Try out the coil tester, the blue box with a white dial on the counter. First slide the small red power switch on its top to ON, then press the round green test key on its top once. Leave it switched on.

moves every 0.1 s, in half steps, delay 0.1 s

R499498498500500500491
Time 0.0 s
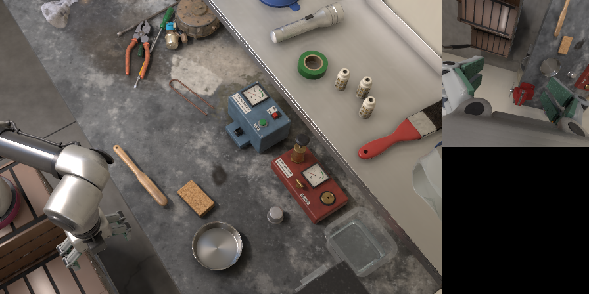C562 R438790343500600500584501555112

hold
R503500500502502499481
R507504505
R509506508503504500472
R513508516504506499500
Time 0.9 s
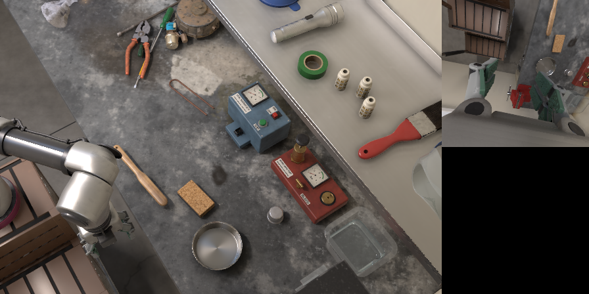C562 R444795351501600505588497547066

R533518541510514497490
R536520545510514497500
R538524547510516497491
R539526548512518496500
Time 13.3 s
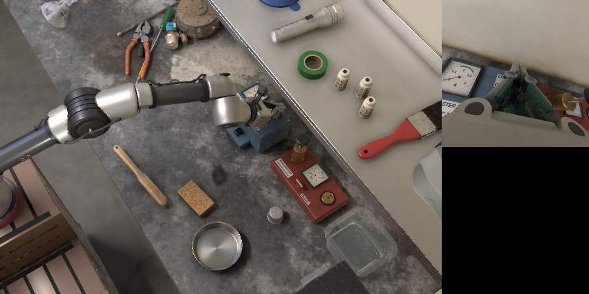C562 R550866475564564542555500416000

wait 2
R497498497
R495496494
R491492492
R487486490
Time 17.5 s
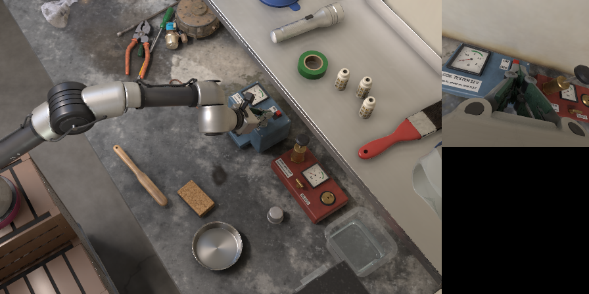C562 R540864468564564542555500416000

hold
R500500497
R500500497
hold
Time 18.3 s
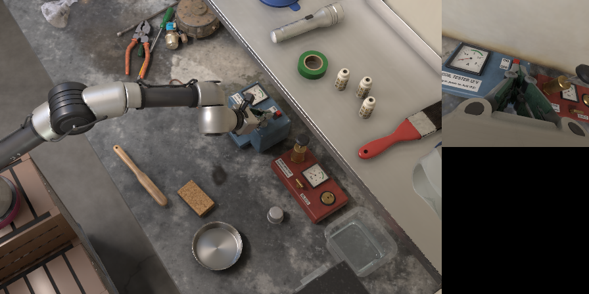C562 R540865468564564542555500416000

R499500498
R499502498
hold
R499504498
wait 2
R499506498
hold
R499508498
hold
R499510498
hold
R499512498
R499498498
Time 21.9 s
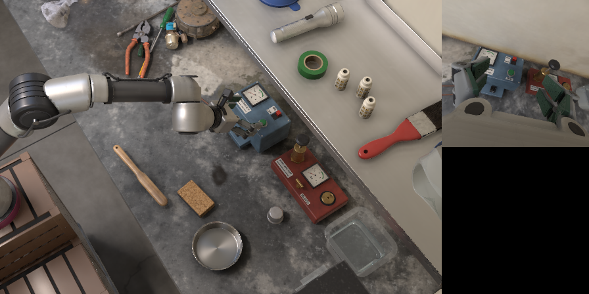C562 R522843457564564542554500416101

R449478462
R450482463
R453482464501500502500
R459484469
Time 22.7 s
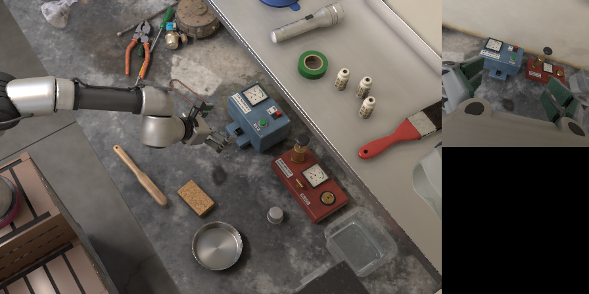C562 R505837444565564542554500416112

hold
hold
hold
hold
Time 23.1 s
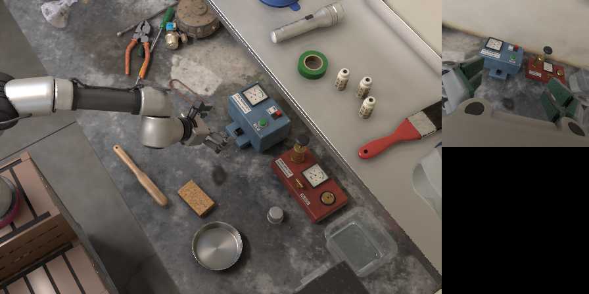C562 R504837444564564542554500416112

hold
hold
hold
hold
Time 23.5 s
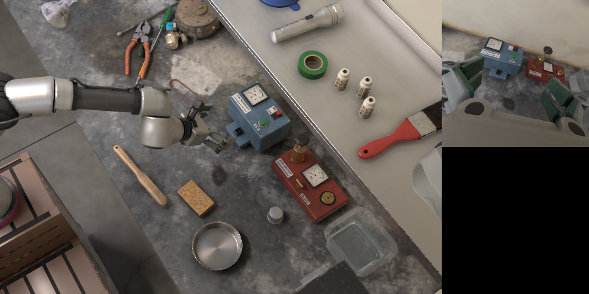C562 R504837444564564542554500416112

done
